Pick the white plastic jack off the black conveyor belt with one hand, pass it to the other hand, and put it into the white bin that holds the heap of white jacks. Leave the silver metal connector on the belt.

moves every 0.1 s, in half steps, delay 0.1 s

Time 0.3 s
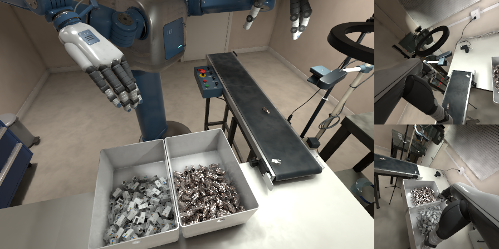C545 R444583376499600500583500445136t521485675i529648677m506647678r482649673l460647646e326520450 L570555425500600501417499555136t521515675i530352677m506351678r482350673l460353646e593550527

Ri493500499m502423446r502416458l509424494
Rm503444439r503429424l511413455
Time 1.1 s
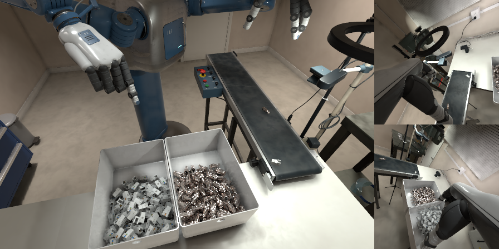C545 R444583376499600500583500445097t521484675i522643678m509562606r486557594l470555588e326520450 L571555425500600501417499555136t521515675i530352677m506351678r482350673l460353646e593550527

Li494500500m501563479r501559491l502531509
Li493500499m502578446r502584458l509576494
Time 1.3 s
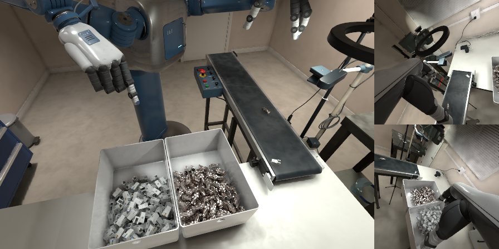C545 R444583376499600500583501445097t521484675i522643678m509562605r486557594l469556585e326520450 L571555425500600501417499555134t521515675i528352677m506368677r482359674l460355647e593550527

Lm503556439r503572424l511587455
Lm502524456r501533433l506555432
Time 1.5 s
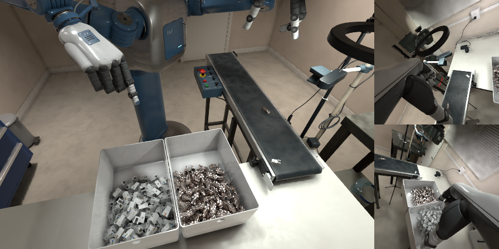C545 R444583376499600500583501445097t521484675i522643678m509562605r486557594l469556585e326520450 L571555425500600501416499555103t521516675i523354677m507427641r484426647l466411650e593550527

Lm501505483r501507469l502516451
L501498504m500502491l501499481
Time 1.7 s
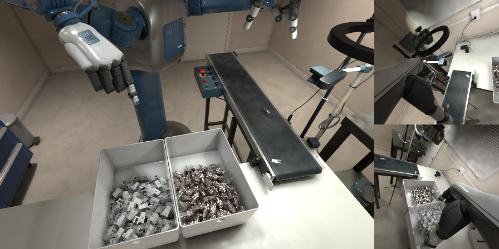C545 R444583376499600500583500445097t521484675i522643678m509562605r486557594l469556585e326520450 L570555425500600501416499555097t521516675i522357678m509438613r485443599l470447597e593550527

Li499499500m500500493r501500497l501499494
L497510500499506498500t500497501i499502500r501499495l501499495e501498502
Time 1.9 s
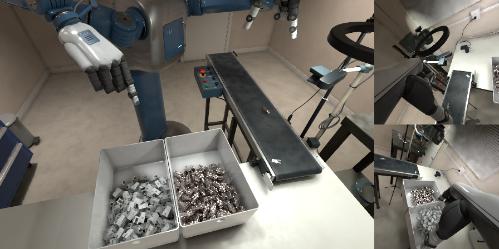C545 R444583376499600500583500445097t521484675i522643678m509562605r486557594l469556585e326520450 L571555425500600501417499555096t521516675i522357678m509439609r485444599l470446590e593550527

L493528490501514494500t500493501i500506500l500499496e505492511
L488552479503524490500t500490501i500509500e509480523
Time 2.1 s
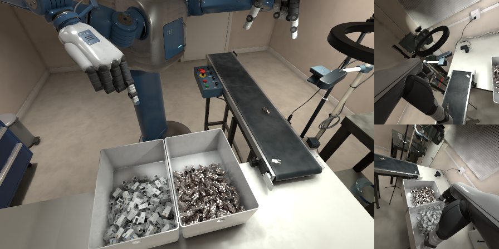C545 R444583376499600500583500445097t521484675i522643678m509562605r486557594l469556585e326519450 L570556424500600501418500557095t522514676i521358678m509438605r486443595l470445586e594549529

L484570470502532489500t500489501i500509500e509472526
L483582466502536489500t500490500i500510500e509462533
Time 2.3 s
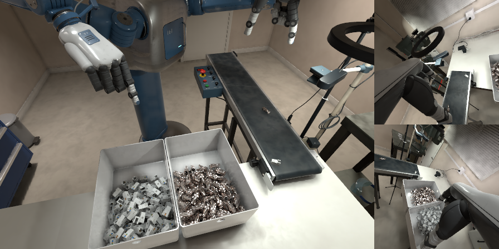C545 R444583376499600500583501445097t521484675i522643678m509562605r486557594l469556585e326520450 L569562421505600502423502564084t522507677i521365678m509438605r486443594l470445585e594546531

R500496503 L482586464502538489500t500490500i500510500e507482520
L481586467501538487500t500489500i500511500e506512505
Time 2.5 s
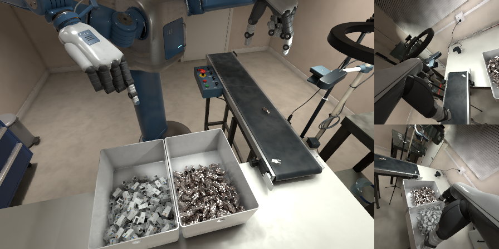C545 R444583376499600500583500445097t521484675i522643678m509562605r486557594l469556585e326519450 L568571417509600503432504574074t522500677i521371678m509438605r486443594l470445585e595542534

L480590465501538487500t500489500i500510500
L483590466501538487500t500489500i500511500
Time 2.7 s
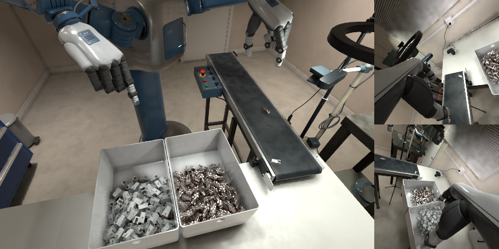C545 R444583376499600500583500445097t521484675i522643678m509562605r486557594l469556585e326520450 L566579413515599503443506582064t522494677i521378678m509438605r486443594l470445585e595546533

L482590464502540489500t500490500i500511500
L483588466502540489500t500490500i500511500
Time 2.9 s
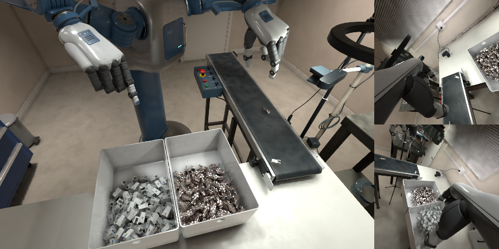C545 R445583376499600500583501445097t521484675i522643678m509562605r486557594l469556585e326520450 L565589409520598502455507589054t522487677i521385678m509438605r486443594l470445585e596551532

L480588465501540487500t500490500i500511500e502548489
L481588467501538487500t500490500i500511500
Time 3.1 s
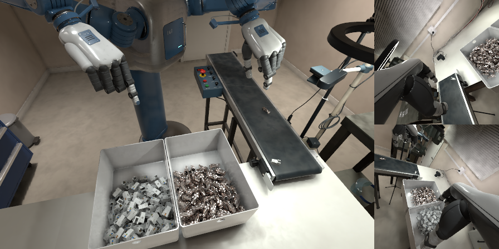C545 R445583376499600500583501445097t521484675i522643678m509562605r486557594l469556585e326520450 L564597405524597501468507594045t522481677i521391678m509438605r486443594l470445585e596556531

L480588465501538487500t500490500i500511500
L480588465501538487500t500490500i500505500
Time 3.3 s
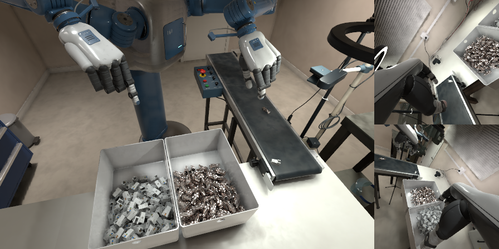C545 R444583376499600500583500445097t521484675i522643678m509562605r486557594l469556585e326520450 L562606402528596499481507598035t522475677i522398678m509439605r486443594l470445585e596560529

L483590466501540487500t500489500i500506500e493566480
L492588464501540487500t500500499i500503500e495568486
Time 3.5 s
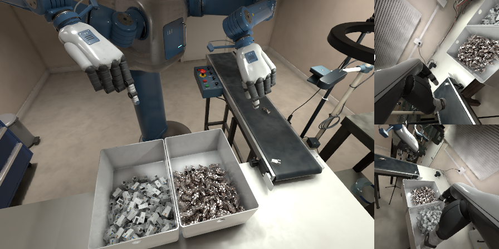C545 R444583376499600500583500445097t521484675i522643678m509562605r486557594l469556585e326520450 L561615397533594496494506600027t522469677i522402678m509439605r486443594l470445585e595565527

L501588460501540487500t500496499i500509499m500500499r500500498l500500498
L514580458501538487500t499499500i499502500m500500501r499500500l501500500
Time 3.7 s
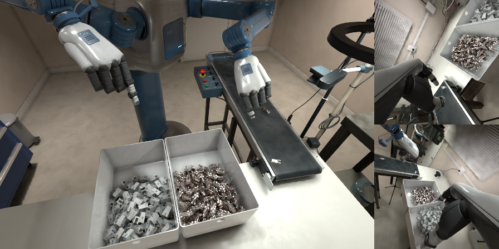C545 R444583376499600500583500445097t521484675i522643678m509562605r486557594l469556585e326519450 L560624393536593493508504600024t522467676i522404678m509439605r486443594l470445585e594571526

L526576454501538487500
L547566452500534490500t500497500r500500501l500500501
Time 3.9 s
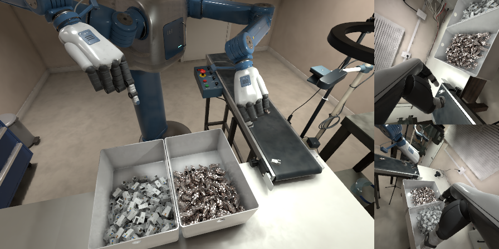C545 R445583376499600500583500445097t521484675i522643678m509562605r486557594l469556585e326519450 L562632388540591489521502598020t521465676i522407678m509439605r486443593l470445584e593575524

L562560449500526493500t500496499i500504499m500499500
L568548451499516496500t500497500i500500499e482526478
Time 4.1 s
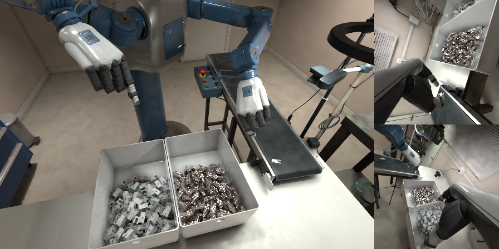C545 R444583376499600500583500445097t521484675i522643678m509562605r486557594l469556585e326519450 L567639383541590486533500595020t521463676i521406678m509439606r486443594l470445585e592578522

L566538455e479524473
L556526465e482522481
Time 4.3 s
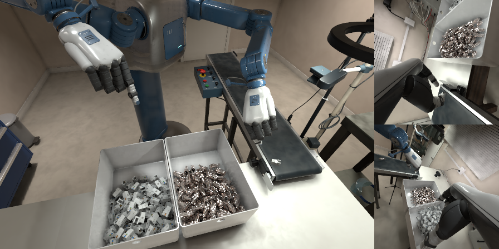C545 R445583376499600500583500445097t521484675i522643678m509562605r486557594l469556585e326519450 L574644378542590485537498593017t521461676i522407678m509438605r486443594l469445585e590579520

L543518474e484520484
L527508486i500500501
